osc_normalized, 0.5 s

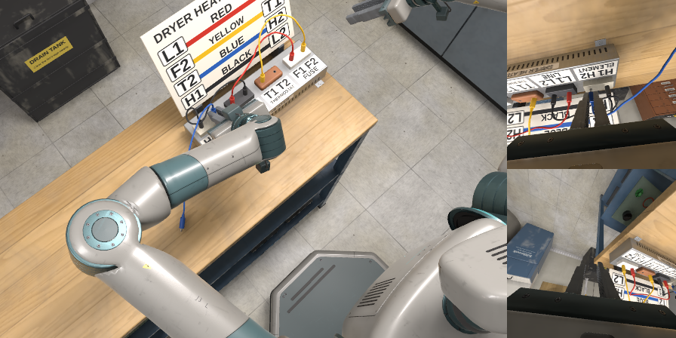R 611 -462 133, 61 20 -76, -31 95 1, 27. L 654 -23 98, 70 -6 -71, 9 100 0, 11. Base. Camera 248 229 1008, 25 -23 -94, -68 -73 0

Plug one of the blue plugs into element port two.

[0.000, 0.000, 0.000, 0.000, 0.000, 0.000, 0.58, 0.002, 0.002, -0.016, 0.000, 0.000, 0.000, 1.00, 0.000, 0.000, 0.000]
